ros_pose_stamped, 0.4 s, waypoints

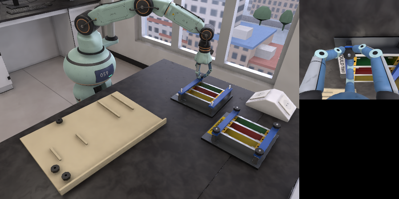R 613 287 78, 0 0 -100, 87 -49 0, 23, tips 0 -19 146, 19 6 146, -15 13 146. Base. Camera 1166 -777 733, -54 61 -58, 75 66 0
pose: {position: {x: 0.6128, y: 0.2875, z: 0.0777}, orientation: {x: 0.863, y: 0.505, z: 0.000, w: 0.000}}
gripper: {position: 0.0234}
thumb: {thumb_x: 0.0000, thumb_y: -0.0193, thumb_z: 0.1461}
index: {index_x: 0.0188, index_y: 0.0064, index_z: 0.1456}
middle: {middle_x: -0.0148, middle_y: 0.0133, middle_z: 0.1461}
base: {forward: 0.0000, left: 0.0000, turn_left: 0.000}

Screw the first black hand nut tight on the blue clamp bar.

pose: {position: {x: 0.6129, y: 0.2865, z: 0.0797}, orientation: {x: 0.929, y: 0.371, z: 0.000, w: 0.000}}
gripper: {position: 0.0092}
thumb: {thumb_x: 0.0000, thumb_y: 0.0032, thumb_z: 0.1340}
index: {index_x: -0.0147, index_y: 0.0018, index_z: 0.1259}
middle: {middle_x: 0.0074, middle_y: -0.0140, middle_z: 0.1259}
base: {forward: 0.0000, left: -0.0003, turn_left: 0.000}
